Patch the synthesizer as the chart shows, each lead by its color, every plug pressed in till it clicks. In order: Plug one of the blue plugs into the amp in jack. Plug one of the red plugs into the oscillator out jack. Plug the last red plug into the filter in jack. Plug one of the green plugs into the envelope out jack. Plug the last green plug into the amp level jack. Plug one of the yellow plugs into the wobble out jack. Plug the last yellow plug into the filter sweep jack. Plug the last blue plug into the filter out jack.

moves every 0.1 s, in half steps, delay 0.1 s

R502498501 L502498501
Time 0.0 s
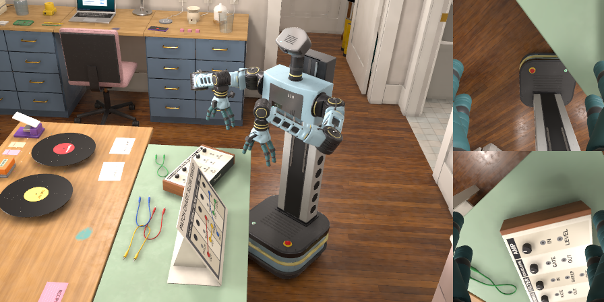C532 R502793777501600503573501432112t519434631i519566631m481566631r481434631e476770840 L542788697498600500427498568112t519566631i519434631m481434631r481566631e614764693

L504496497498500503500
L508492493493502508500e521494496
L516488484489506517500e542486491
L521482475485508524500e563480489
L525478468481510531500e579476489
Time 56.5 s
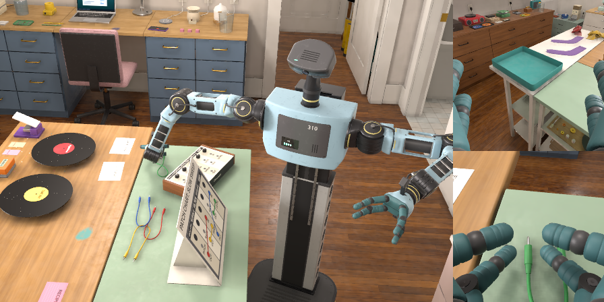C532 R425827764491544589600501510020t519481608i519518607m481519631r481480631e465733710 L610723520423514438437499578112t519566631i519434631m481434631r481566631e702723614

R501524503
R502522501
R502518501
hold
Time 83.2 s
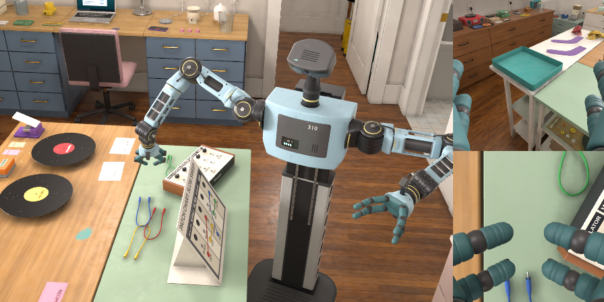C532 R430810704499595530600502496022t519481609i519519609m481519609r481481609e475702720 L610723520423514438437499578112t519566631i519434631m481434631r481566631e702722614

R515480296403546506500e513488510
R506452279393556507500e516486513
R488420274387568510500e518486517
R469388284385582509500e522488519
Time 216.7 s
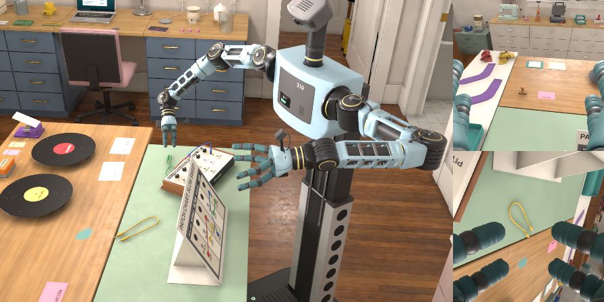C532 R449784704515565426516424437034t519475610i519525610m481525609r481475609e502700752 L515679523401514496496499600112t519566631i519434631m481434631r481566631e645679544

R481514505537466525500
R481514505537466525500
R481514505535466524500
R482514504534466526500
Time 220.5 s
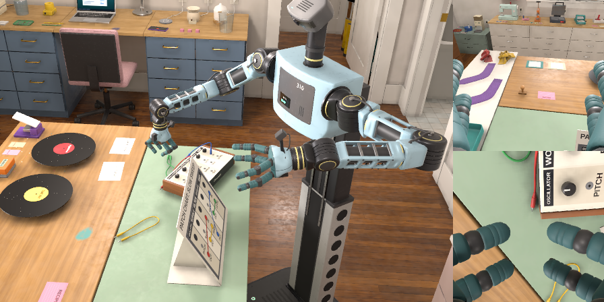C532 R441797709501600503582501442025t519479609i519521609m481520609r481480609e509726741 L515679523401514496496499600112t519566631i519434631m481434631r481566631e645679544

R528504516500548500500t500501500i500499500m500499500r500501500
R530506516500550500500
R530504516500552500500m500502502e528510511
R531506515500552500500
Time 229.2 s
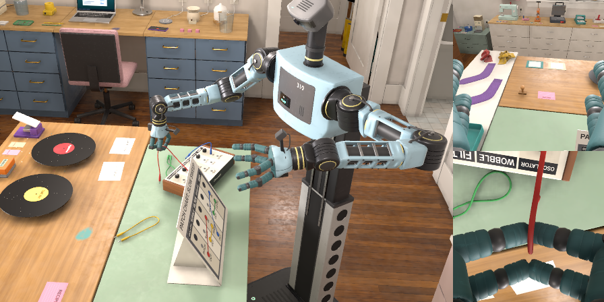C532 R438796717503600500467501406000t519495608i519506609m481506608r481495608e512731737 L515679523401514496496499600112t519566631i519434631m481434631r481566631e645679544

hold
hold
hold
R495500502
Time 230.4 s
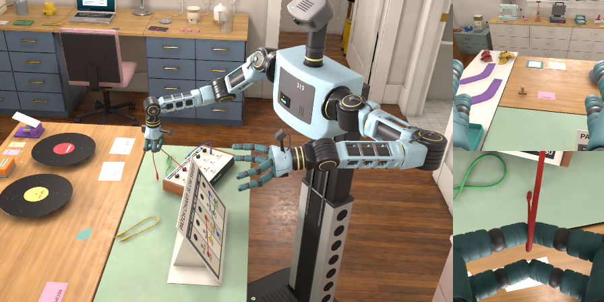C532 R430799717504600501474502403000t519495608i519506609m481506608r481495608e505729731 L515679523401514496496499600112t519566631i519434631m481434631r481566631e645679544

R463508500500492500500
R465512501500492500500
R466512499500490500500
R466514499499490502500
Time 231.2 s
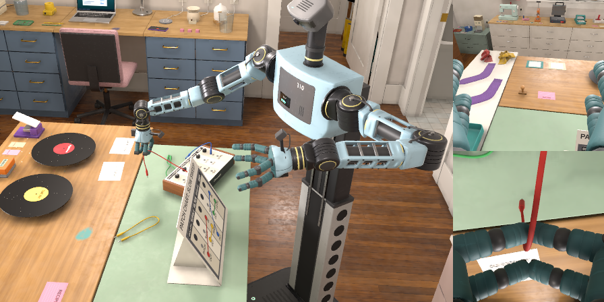C532 R420803716503600500482501402000t519495608i519506609m481506608r481495608e493722718 L515679523401514496496499600112t519566631i519434631m481434631r481566631e645679544

hold
hold
hold
hold
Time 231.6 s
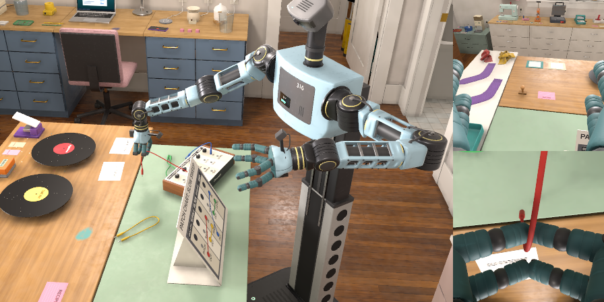C532 R419803716504600500483501401000t519495608i519506609m481506608r481495608e491721716 L515679523401514496496499600112t519566631i519434631m481434631r481566631e645679544

hold
hold
hold
hold
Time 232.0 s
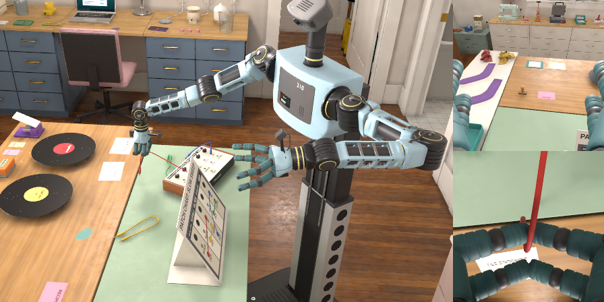C532 R419803716504600501483501401000t519495608i519506609m481506608r481495608e491721716 L515679523401514496496499600112t519566631i519434631m481434631r481566631e645679544

hold
hold
hold
hold
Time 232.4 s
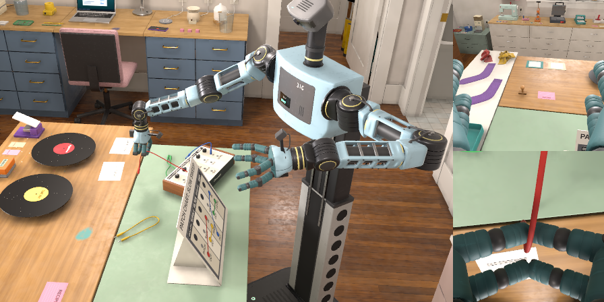C532 R419803716504600501483501401000t519495608i519506609m481506608r481495608e492721716 L515679523401514496496499600112t519566631i519434631m481434631r481566631e645679544

hold
hold
hold
hold
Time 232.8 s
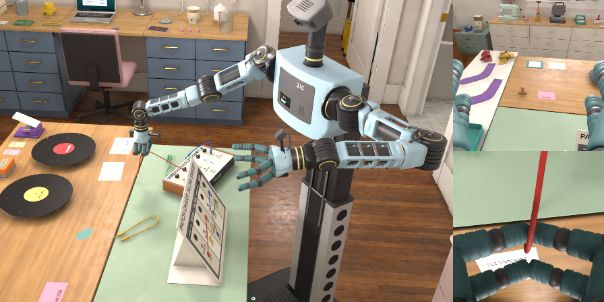C532 R419803716504600501483501401000t519495608i519506609m481506608r481495608e491721716 L515679523401514496496499600112t519566631i519434631m481434631r481566631e645679544

hold
R505500498500498500500
R509502496500496500500
R514504492500492500500
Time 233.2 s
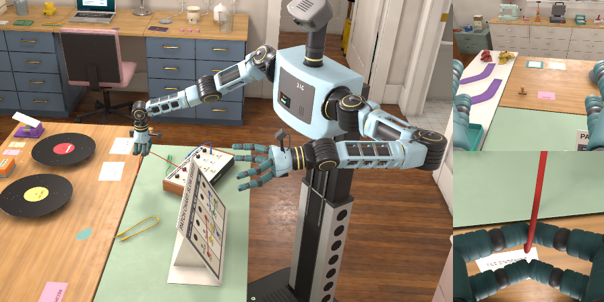C532 R419803716503600501484501401000t519495608i519506609m481506608r481495608e492721717 L515679523401514496496499600112t519566631i519434631m481434631r481566631e645679544

R516508488500488500500
R518508485500486500500
R521510482500484500500
R523510483500484500500
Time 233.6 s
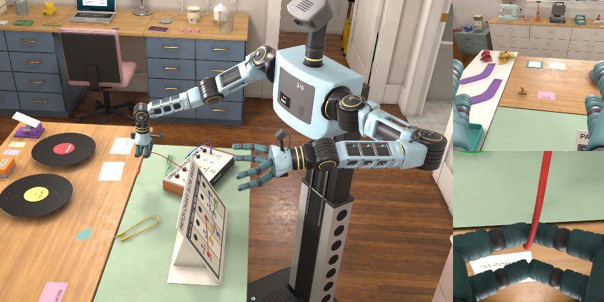C532 R422805714503600501490502400000t519495608i519506609m481506608r481495608e494724718 L515679523401514496496499600112t519566631i519434631m481434631r481566631e645679544

R523510483500486500500
R520514488
R518518492498494499500
R515522497
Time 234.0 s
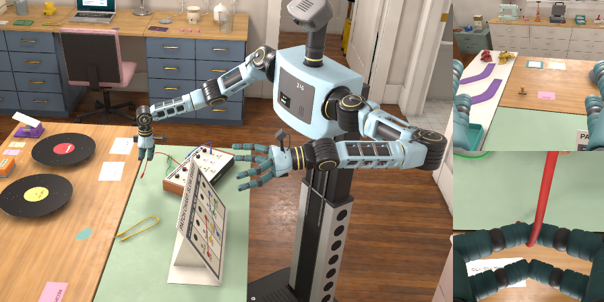C532 R425807711503600501497502400000t519495608i519506609m481506608r481495608e497727720 L515679523401514496496499600112t519566631i519434631m481434631r481566631e645679544

R516524500
R517520503
R521518503
R525514505
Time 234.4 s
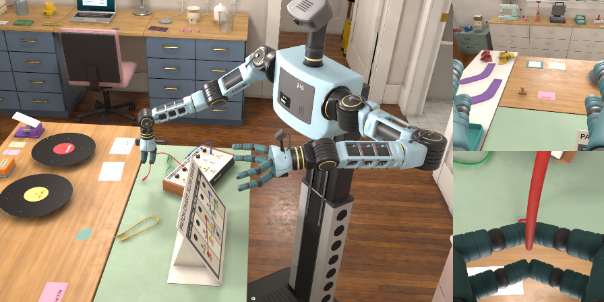C532 R427810711504600501497501400000t519495608i519506609m481506608r481495608e498728720 L515679523401514496496499600112t519566631i519434631m481434631r481566631e645679544

R527514506
R527514506
R527516506
R525516505
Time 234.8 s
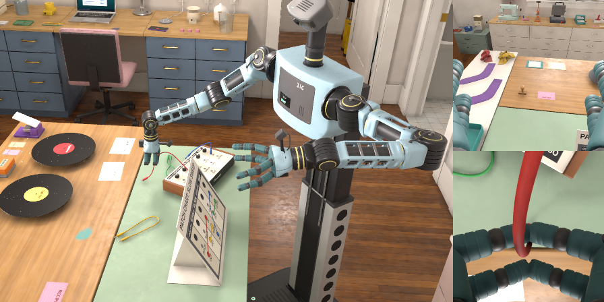C532 R430813712504600501497501400000t519495608i519506609m481506608r481495608e502730723 L515679523401514496496499600112t519566631i519434631m481434631r481566631e645679544

R525516505
R525516505
R523516504
R523518504
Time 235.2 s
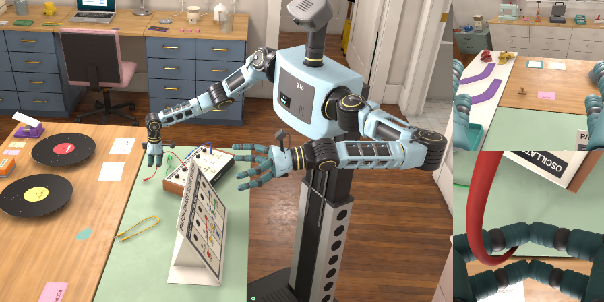C532 R434816712504600501497501400000t519495608i519506609m481506608r481495608e504732725 L515679523401514496496499600112t519566631i519434631m481434631r481566631e645679544

R521518503
R521520503
R521520503
R521518503
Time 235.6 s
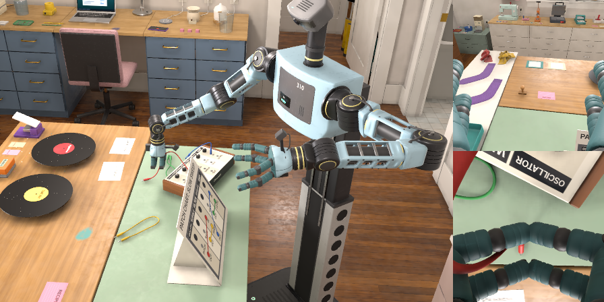C532 R437819713504600501497501400000t519495608i519506609m481506608r481495608e506733726 L515679523401514496496499600112t519566631i519434631m481434631r481566631e645679544

R517512503
R511506501
hold
hold
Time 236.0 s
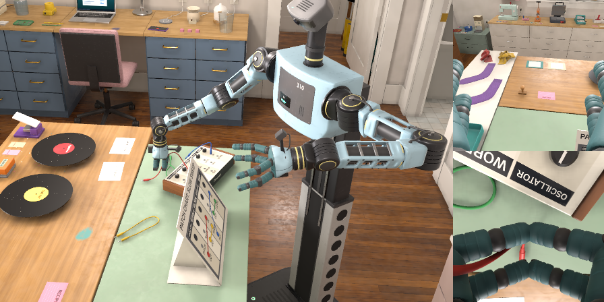C532 R439820713504600501497501400000t519495608i519506609m481506608r481495608e508734727 L515679523401514496496499600112t519566631i519434631m481434631r481566631e645679544

hold
hold
R501498503t500504497
R497498505t500498500i500499498m500500499r500500499
R496498507t500486503i500512502m500512503r500487503
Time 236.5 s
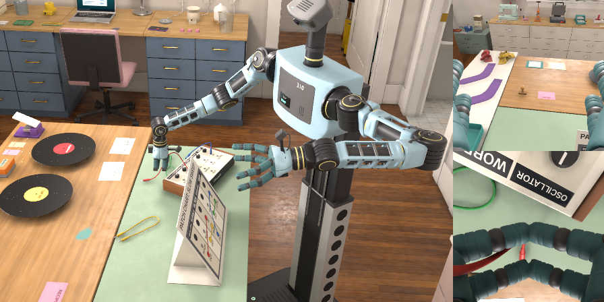C532 R439820713504600501497501400000t519495608i519506609m481506608r481495608e508734727 L515679523401514496496499600112t519566631i519434631m481434631r481566631e645679544

R493496508t500482504i500519504m500521504r500481504
R494496506t500481503i500520504m500520504r500480504
R493496508i500513502m500513502
R494496506
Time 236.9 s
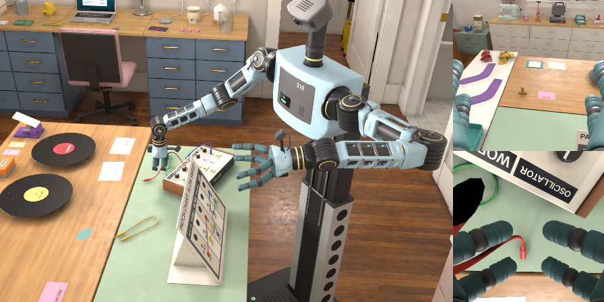C532 R438820714504600501497501400032t519475612i519524612m481524612r481476612e507733727 L515679523401514496496499600112t519566631i519434631m481434631r481566631e645679544

R494496506
hold
R498498503
hold
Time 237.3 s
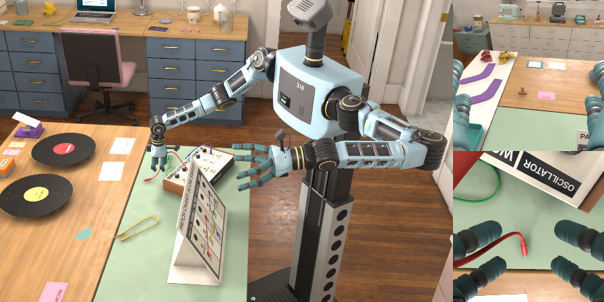C532 R437819714504600501497501400040t519472612i519528612m481528613r481472613e506733726 L515679523401514496496499600112t519566631i519434631m481434631r481566631e645679544

hold
hold
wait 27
R502496505t500490508i500511510m500511510r500489510
R501492510t500486516i500514516m500514516r500486516
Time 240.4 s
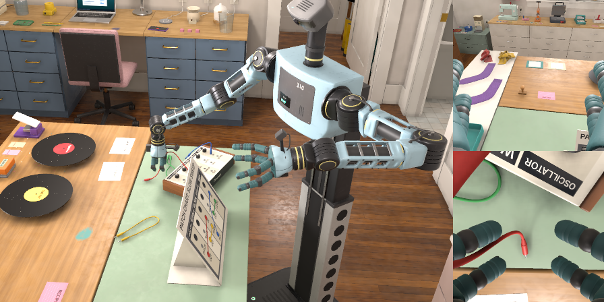C532 R436819715504600501497501400041t519472613i519528613m481528613r481472613e506732726 L515679523401514496496499600112t519566631i519434631m481434631r481566631e645679544

R502488517
R504482521i500507508m500507508r500494508
R504476521t500498502
R504470518t500499501i500501501m500501501r500499501
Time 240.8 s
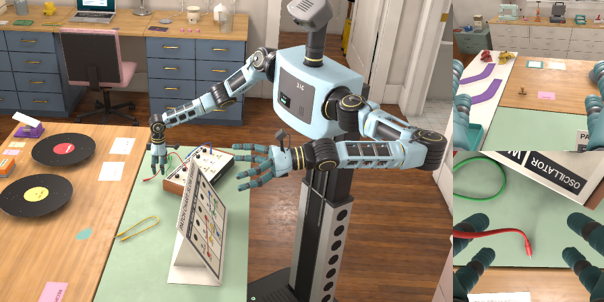C532 R436818717504600501497501400068t519458628i519543628m481542628r481458628e507732729 L515679523401514496496499600112t519566631i519434631m481434631r481566631e645679544

R506468515
R504468514
R504466514
R502468513500500500500
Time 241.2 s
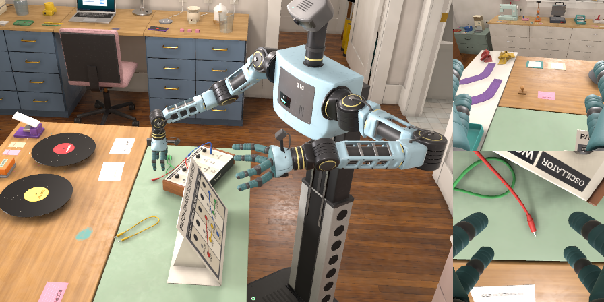C532 R437813719503600501497501400070t519457629i519543629m481543629r481457629e508731733 L515679523401514496496499600112t519566631i519434631m481434631r481566631e645679544

R501470510
R502478508
R503484506
hold
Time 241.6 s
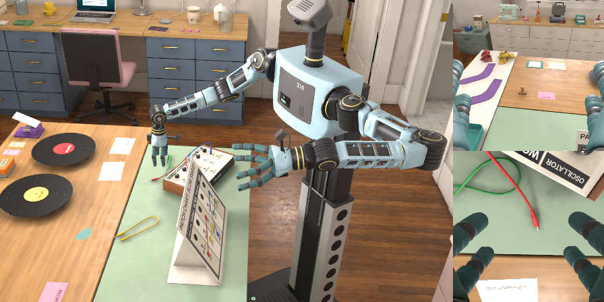C532 R437809720503600501497501400070t519457629i519543629m481543629r481457629e509730735 L515679523401514496496499600112t519566631i519434631m481434631r481566631e645679544

hold
hold
hold
R499496502496498500500t500509491i500485484m500485484r500514484
R495492502491494500500t500515483i500485483m500485483r500515483
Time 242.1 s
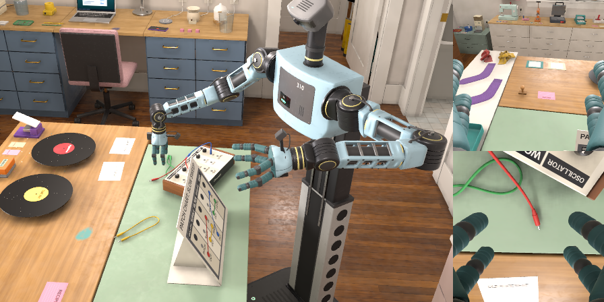C532 R437808721503600501497501400068t519458629i519542628m481542628r481458629e509730736 L515679523401514496496499600112t519566631i519434631m481434631r481566631e645679544

R490488501483490497500t500513485i500488485m500488485r500512485
R487484502479486497500t500508489i500493490m500493490r500507490
R485480503474484497500t500508495i500492495m500492495r500508495
R485478503471484498500t500509497i500491497m500491497r500509497
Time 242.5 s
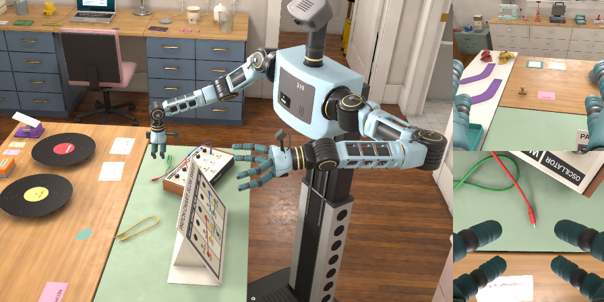C532 R435806721505600493502493400036t519474611i519526611m481526611r481474611e507728735 L515679523401514496496499600112t519566631i519434631m481434631r481566631e645679544

R486480504476486498500t500500499i500499499m500499499r500501499
R490484501480488498500t500503498i500494497m500495497r500505497
R495490502487492499500t500502499i500498499m500498499r500502499
Rt500505499i500495498m500494498r500506498
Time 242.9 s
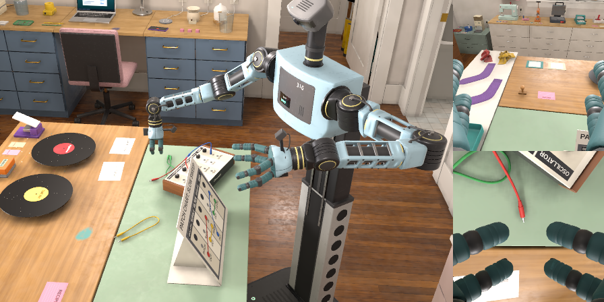C532 R433804721507598481510481402024t519479608i519520608m481520608r481480608e505727734 L515679523401514496496499600112t519566631i519434631m481434631r481566631e645679544

Rt500505498i500494497m500493497r500507497
Rt500501501i500499501m500499501r500501501
Rt500501500i500499500m500499500r500501500
Rt500499501i500502502m500503502r500498502
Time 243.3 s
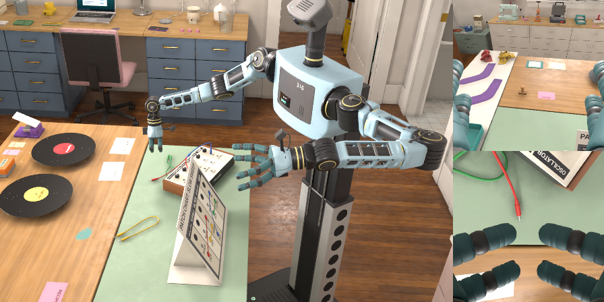C532 R433804721507597479511478403017t519483608i519516608m481516608r481484608e504727734 L515679523401514496496499600112t519566631i519434631m481434631r481566631e645679544

hold
R502506501t500499501e502512497 L502508501e498510499
R502520501i500501501r500499501e502526497 L503522502e498524499
R503540499e500544496 L503540502e498542499
R502556501e498554495 L503556502e498554499
R502568501e497560494 L503568499e498560499
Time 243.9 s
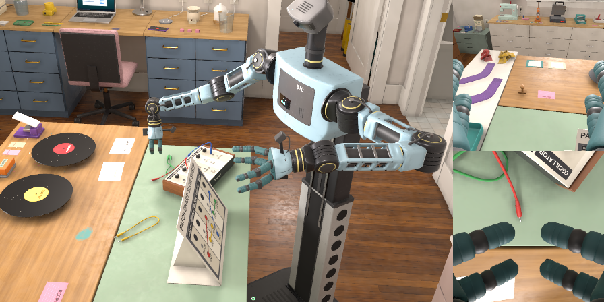C532 R433807721507597479511478403019t519482609i519517609m481517609r481483609e504732734 L515683523401514496496499600112t519566631i519434631m481434631r481566631e645683544

R502570501e497562494 L503570499e498562499
R502568501e498562495 L503568499e498562499
R502564501e499562497 L503564502e498562499
R502560501e500562500 L503560502e498562499
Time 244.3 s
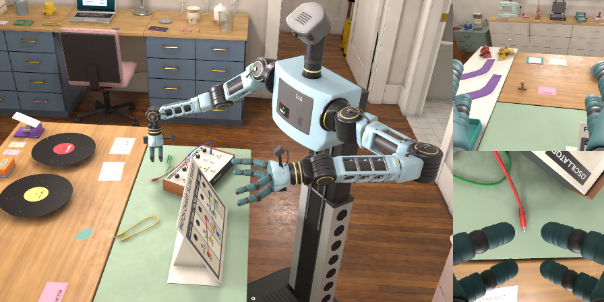C532 R433819721508597479511478403019t519482609i519517609m481517609r481483609e504741733 L515694523401514496496499600112t519566631i519434631m481434631r481566631e645693544

R502560501e500562500 L503562502e498564499
R502560501e500562500 L502560501e498564499
R502552501e503562504 L502552501e497564498
R502538501e503550506 L502538501e497552498
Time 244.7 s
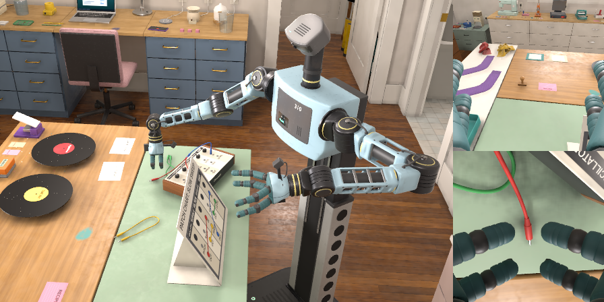C532 R433827721507597479511478403019t519482609i519517609m481517609r481483609e504751733 L515703523401514496496499600112t519566631i519434631m481434631r481566631e645702544

hold
hold
hold
hold
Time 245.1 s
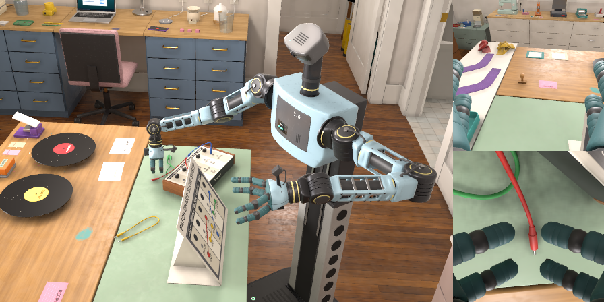C532 R433831721507598479511478403019t519482609i519517609m481517609r481483609e505754734 L515706523401514496496499600112t519566631i519434631m481434631r481566631e645706544

R503504499
R502508497
R502516497
R503522495
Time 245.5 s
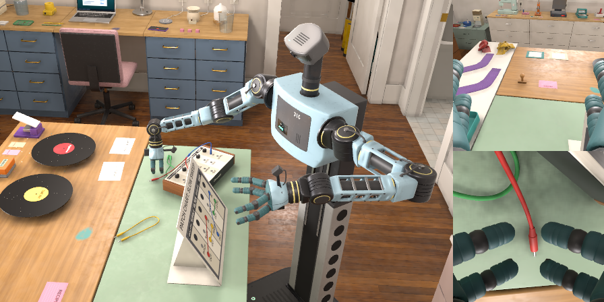C532 R433832720508597479511478403019t519482609i519517609m481517609r481483609e504755733 L515706523401514496496499600112t519566631i519434631m481434631r481566631e645706544

R503526495
R503526495
R503522495
R502518497
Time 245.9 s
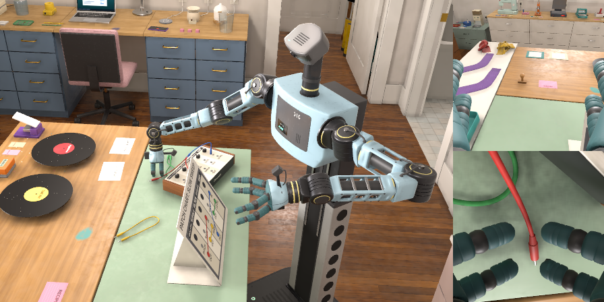C532 R433836719508597479511478403019t519482609i519517609m481517609r481483609e503755731 L515706523401514496496499600112t519566631i519434631m481434631r481566631e645706544

R504512497
hold
R502502501
hold
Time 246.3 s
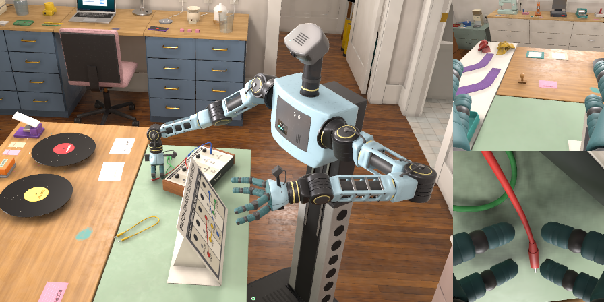C532 R433838719508597479511478403019t519482609i519517609m481517609r481483609e503755730 L515706523401514496496499600112t519566631i519434631m481434631r481566631e645706544

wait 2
Rt500505500i500495500m500496500r500505500
hold
Rt500505500i500495500m500496500r500505500
Rt500505500i500495500m500496501r500505500
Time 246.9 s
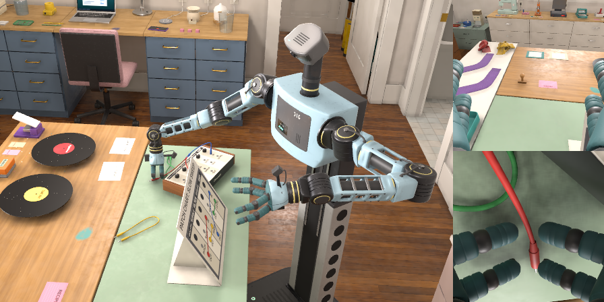C532 R433838719507597479511478403011t519487609i519513609m481514609r481487609e503755730 L515706523401514496496499600112t519566631i519434631m481434631r481566631e645706544

Rt500505500i500495500m500496501r500505500
Rt500505500i500495500m500495500r500505500
Rt500505500i500495500m500495500r500505500
Rt500505500i500495500m500495500r500505500
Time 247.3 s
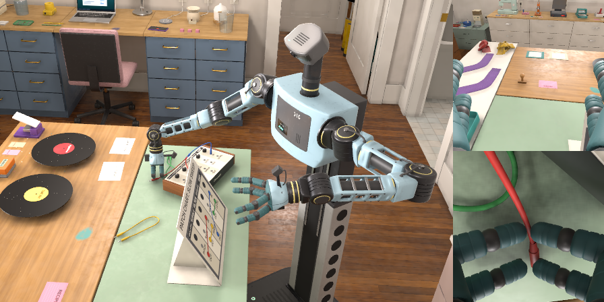C532 R433838719507597479511478403000t519493610i519508610m481509609r481493609e503755730 L515706523401514496496499600112t519566631i519434631m481434631r481566631e645706544

Rt500506499i500494499m500495500r500505500
Rt500501499i500499499m500495500r500505500
Rt500503497i500495496m500497497r500503497
Rt500505496i500493495m500495496r500505496
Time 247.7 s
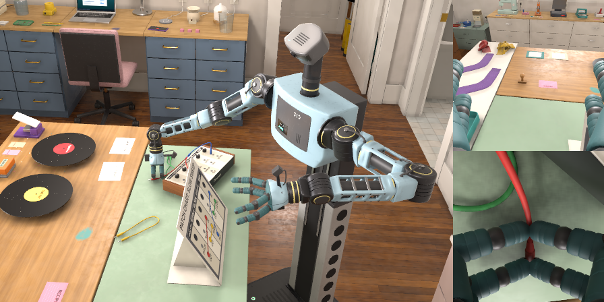C532 R433837719507598479511478403000t519494611i519508611m481507611r481495611e503755730 L515706523401514496496499600112t519566631i519434631m481434631r481566631e645706544

Rr500505495
hold
hold
R503492499
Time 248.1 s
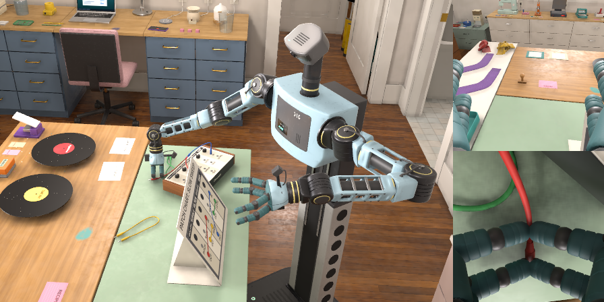C532 R433838719507598479511478403000t519494610i519508610m481507610r481495610e503755730 L515706523401514496496499600112t519566631i519434631m481434631r481566631e645706544

R503486499
R502480501
R502476501t500505496i500493495m500494496r500506496
R502472501i500492494
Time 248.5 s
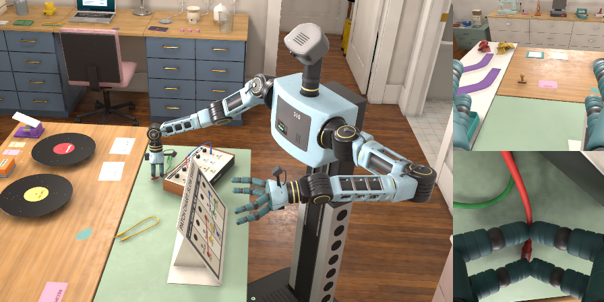C532 R433835719507598479511479403000t519494610i519508610m481507610r481495610e504755732 L515706523401514496496499600112t519566631i519434631m481434631r481566631e645706544

R503468499t500506496i500491494m500493495r500507495
R503466499m500492494
R503464499t500507495i500490493r500508494
R502472501m500491494
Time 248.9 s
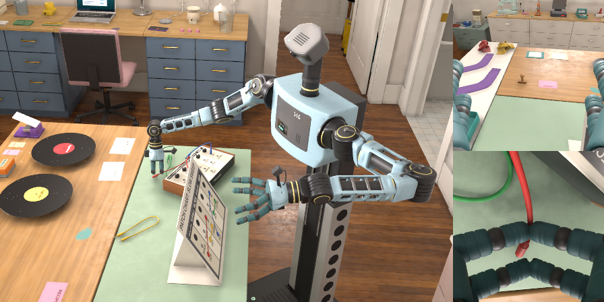C532 R433830719507598479511479403000t519495610i519507610m481507609r481496609e505755734 L515706523401514496496499600112t519566631i519434631m481434631r481566631e645706544

Ri500489492m500491493r500509493
Rt500507494r500510492
Rt500508494i500488491m500490492
Ri500488490r500511491
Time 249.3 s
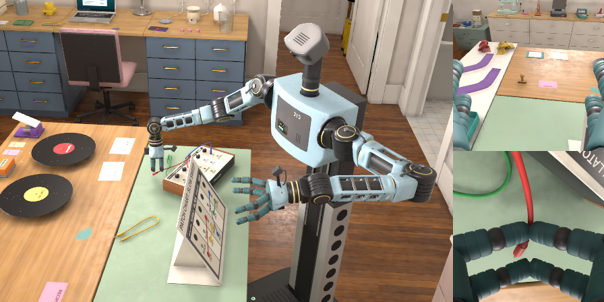C532 R433829719507598479511478403000t519495610i519507610m481506609r481496609e505754735 L515706523401514496496499600112t519566631i519434631m481434631r481566631e645706544

Rt500508493i500487490m500489491
Ri500487489r500511490
Rt500509493i500486489m500488490r500512490
Rt500509492i500486488m500487489r500512489
